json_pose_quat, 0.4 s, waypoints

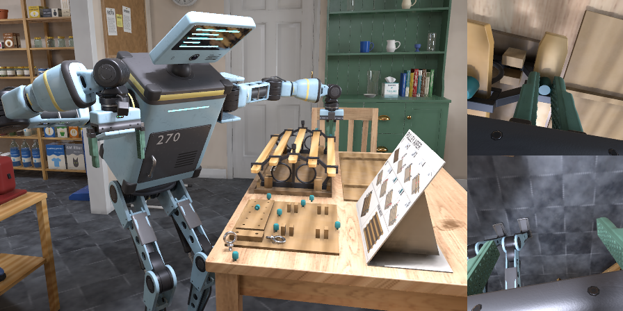R 402 -380 1007, 0 0 -100, 0 -100 0, 110. L 151 851 869, 0 0 -100, 81 59 0, 15. Base. Camera 1349 -829 1250, -73 64 -23, 66 75 -2
{"right": {"position": [0.402, -0.380, 1.007], "rotation": [0.000, 1.000, 0.000, 0.001], "gripper": 0.110}, "left": {"position": [0.151, 0.851, 0.869], "rotation": [0.001, -0.454, -0.891, -0.001], "gripper": 0.015}, "base": [0.000, 0.000, 0.000]}

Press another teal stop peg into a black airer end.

{"right": {"position": [0.401, -0.379, 1.007]}, "left": {"position": [0.151, 0.851, 0.865], "rotation": [0.001, -0.450, -0.893, 0.000], "gripper": 0.029}}
